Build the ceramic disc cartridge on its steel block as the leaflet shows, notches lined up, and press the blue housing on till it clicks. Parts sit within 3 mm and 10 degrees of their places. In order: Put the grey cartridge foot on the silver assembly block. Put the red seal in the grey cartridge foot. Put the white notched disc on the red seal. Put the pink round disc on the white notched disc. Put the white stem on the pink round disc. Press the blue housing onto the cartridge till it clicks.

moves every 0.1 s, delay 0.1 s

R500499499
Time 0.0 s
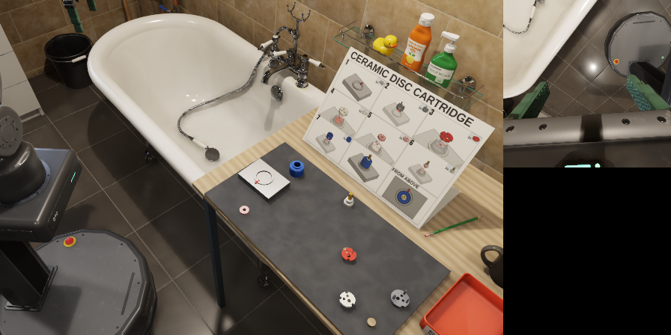C550 R383660524499600499495499400110e356562444

B503498500
B509494500
R502500498 B518487500
B527481500
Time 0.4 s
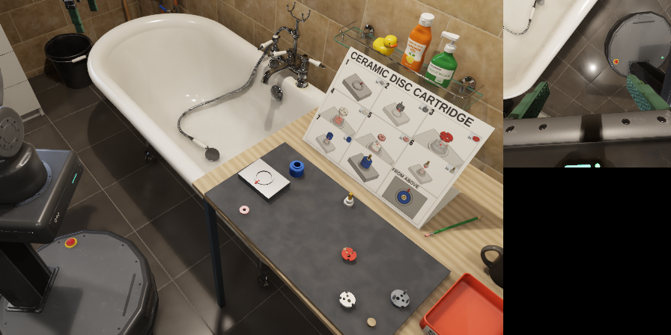C550 R385660522500600499495499400110e357562443

B535476499
B541471499
B546467499
B550465500
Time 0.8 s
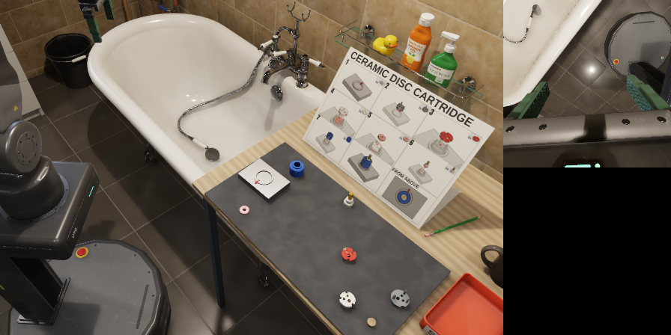C550 R401660510499600499494499400110e371562432

B553464500
B554463499
B553463499
B550465499
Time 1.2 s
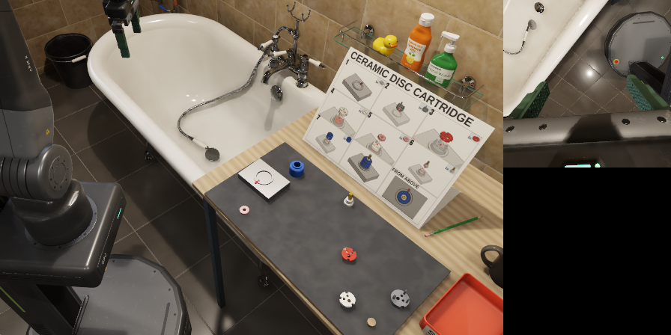C550 R424660492499600499494499400110e393562414

B546468499
B541472500
B534476500
B526481500
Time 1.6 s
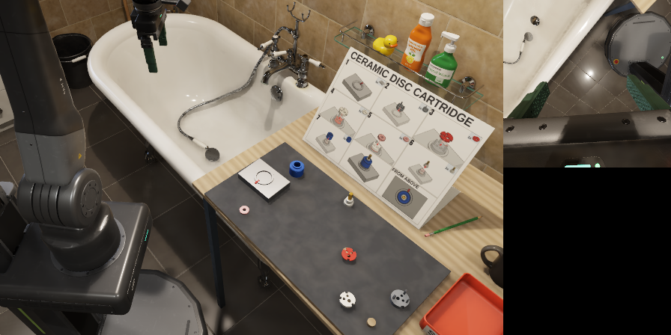C550 R443660477499600499494499400110e413562399

B518487500
B509494500
hold
hold
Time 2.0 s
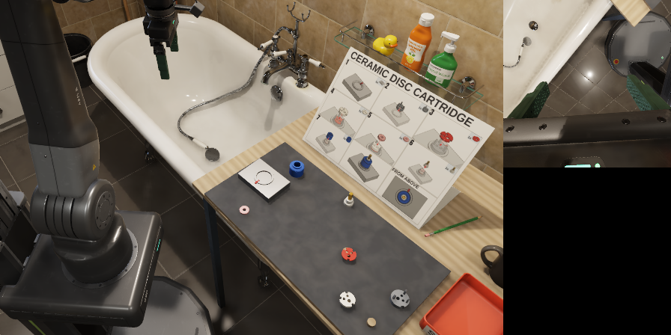C550 R449660472499600499494499400110e421562392

hold
hold
R501500498
R505503495500498500500
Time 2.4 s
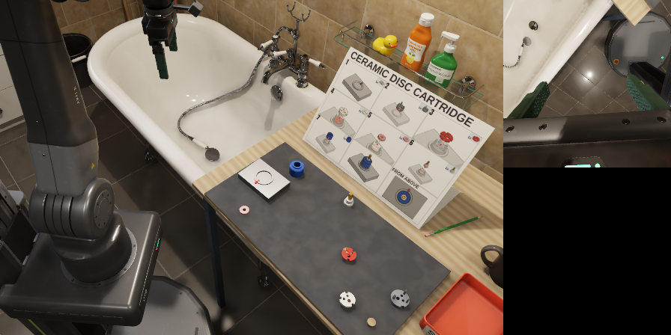C550 R449660472499600499494499400110e421562392

R510506491500496500500
R515509486500495500500
R518512482500493500495
R523515478500491500500
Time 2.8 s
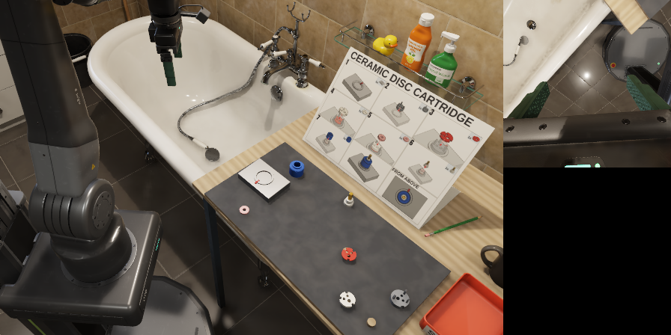C550 R454663468499600499501499400110e422562392

R528518474500490500493
R529521473500489500500
R528521473500489500497
R528520474500489500500
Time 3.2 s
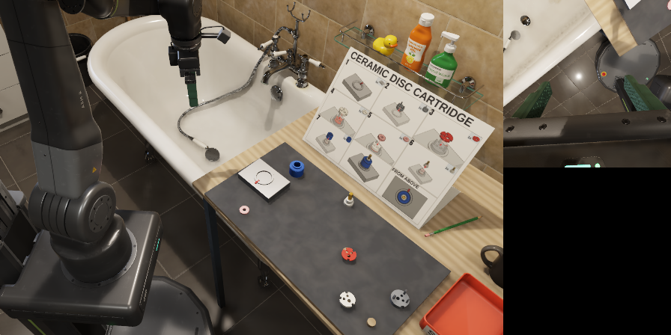C550 R465672457499600499517499401100e426562390

R529520474500489499500
R529521473500489499500
R528522472500488500495
R527521474500488500500
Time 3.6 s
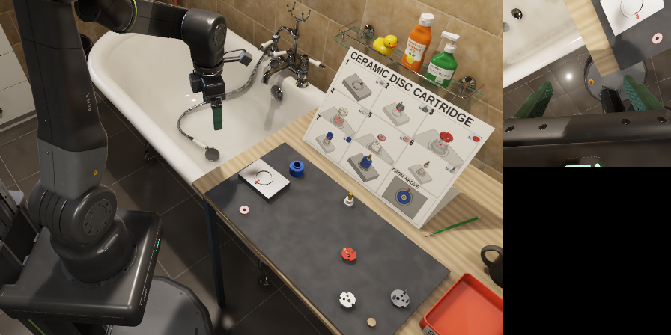C550 R478682445499600499534500406095e431563392

R526520475500489499500
R527520475500489499500
R528521476500489499496
R526519478500491499500
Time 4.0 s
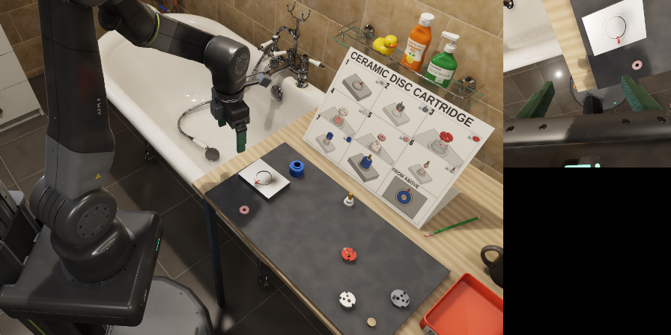C550 R490691434499600499550500413091e439565394

R522515480500492500500
R516510485500494500500
R511506491500496499500
R505502495
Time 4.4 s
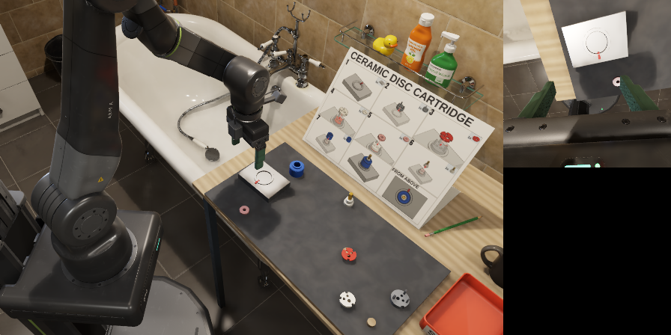C550 R499697427499600500559500419091e448568396

R501500497499500500503
hold
R499500500500500500500
hold
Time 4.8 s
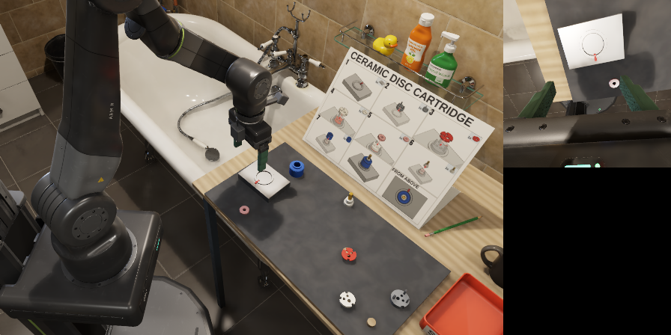C550 R500698426499600499560499420091e449568396

R499499499500500500496
hold
hold
R500500499500500499506
hold
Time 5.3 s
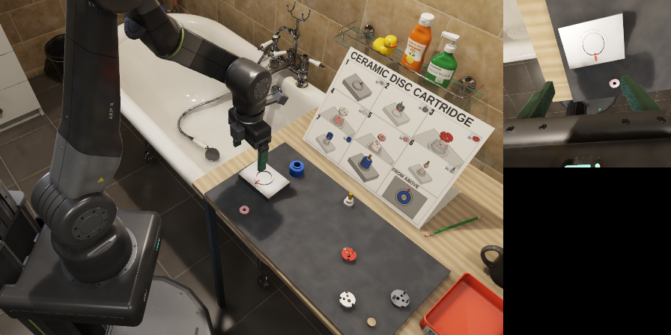C550 R500698426499600499560499420091e449568396

hold
R504500495501498500500
R510502489501497500500
R516503484500495500500
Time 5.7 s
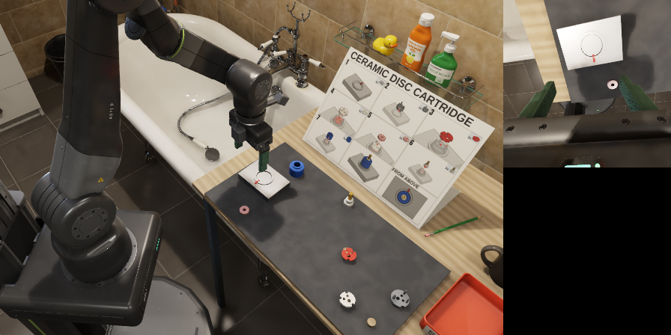C550 R501698425500600499561500421090e449568396

R520503480500493500495
R525504475500492500500
R528504472500491500493
R529504470500490500500
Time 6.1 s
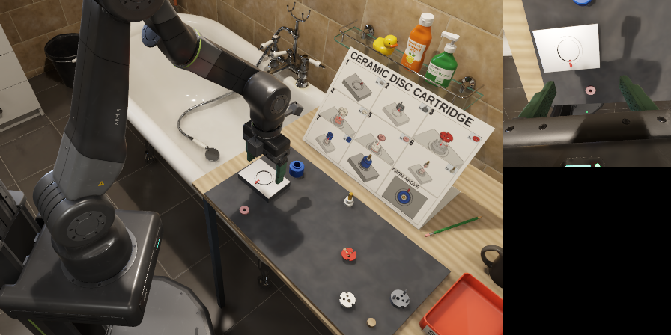C550 R511700415499600500570500428088e456570394

R529505469499490500497
R529505467499490499500
R528505466500490499500
R529505466500490499500
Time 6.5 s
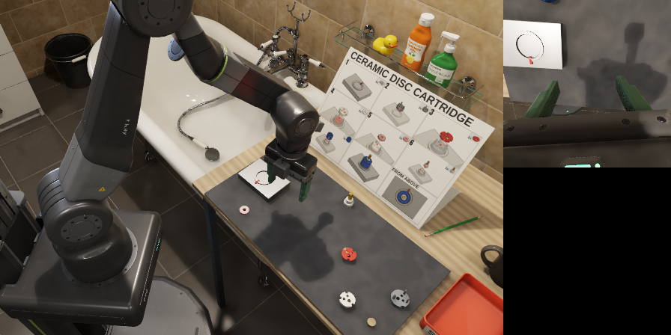C550 R524702401500600499580500440080e465573390

R530506467500490500495
R532505469500490500500
R534504470499490499500
R532505471499490499500
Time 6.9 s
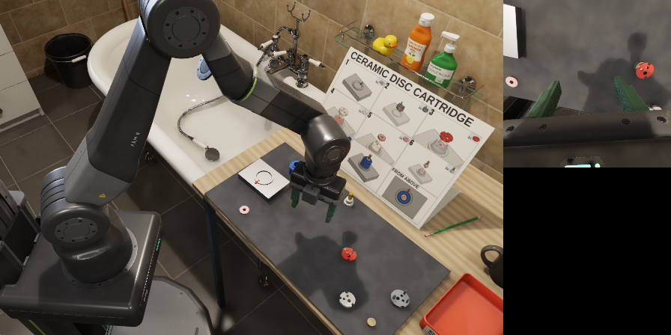C550 R538705387499600500588500453075e476577384

R530506471500490500495
R530505470500490500500
R530504470500491499500
R529504471500491499500
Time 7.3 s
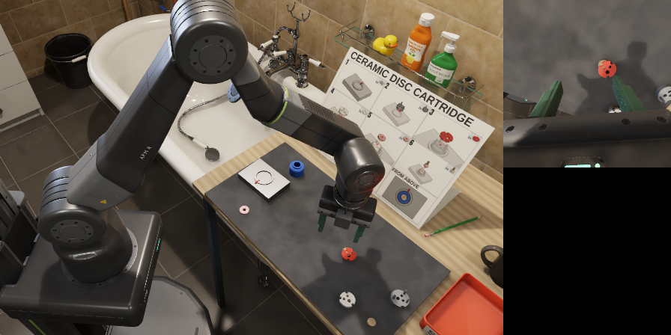C550 R552708373499600499595500468070e486584378

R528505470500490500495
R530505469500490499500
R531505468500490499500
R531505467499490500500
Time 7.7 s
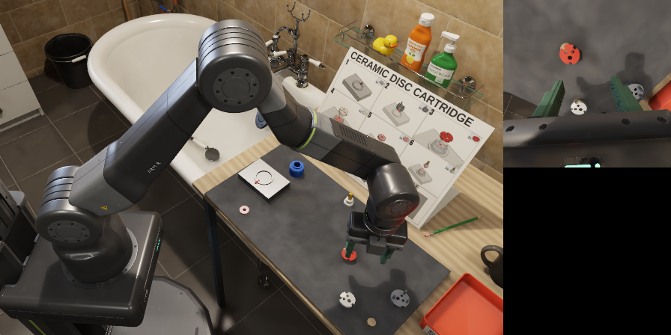C550 R566710360500600500598500482065e495591371

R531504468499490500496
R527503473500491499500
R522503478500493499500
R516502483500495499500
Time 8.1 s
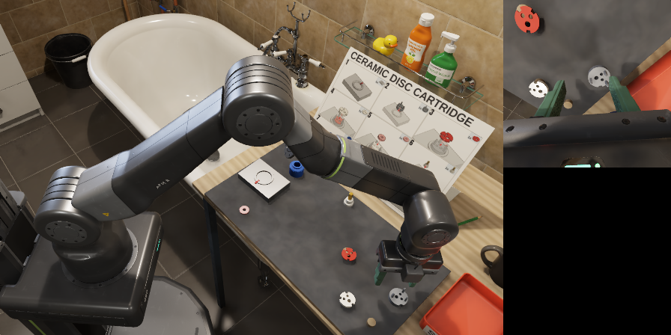C550 R579712346500600499600500497061e504601364

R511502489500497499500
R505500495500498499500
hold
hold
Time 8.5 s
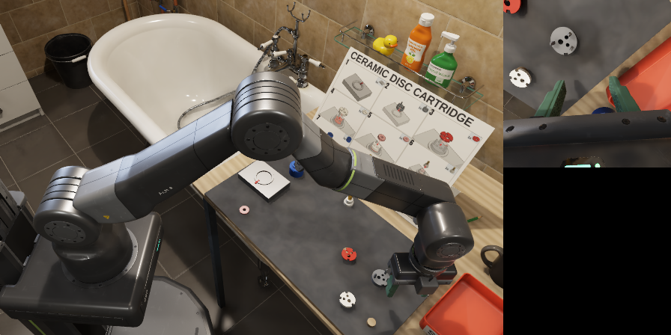C550 R583713342500600500600500502061e507606361

R499499500
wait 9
R498499500
R498499502
R497499504
R495500508
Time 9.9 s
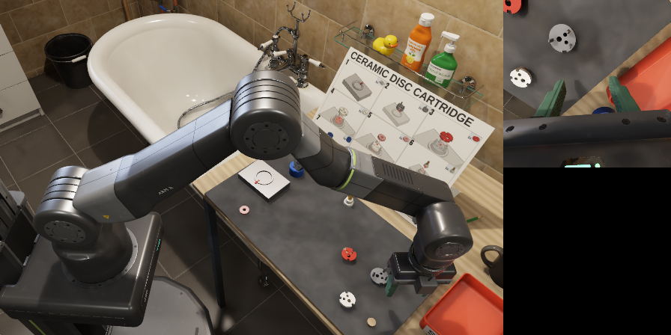C550 R583713343501600500600499502061e507605361

R492501510500501500500
R490502513
R489502516
R489502519
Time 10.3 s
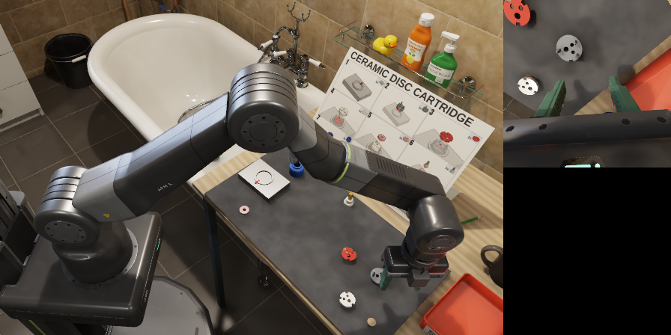C550 R580714347501600500600499501061e505603364

R488503520500501500500
R490507518
R492512513
R494515507
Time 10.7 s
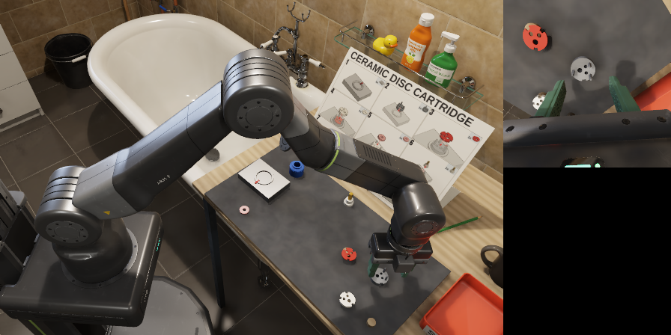C550 R576716355501600499600499500061e503601368

R496515503
R498513500
R500510499
R500505499500500500500
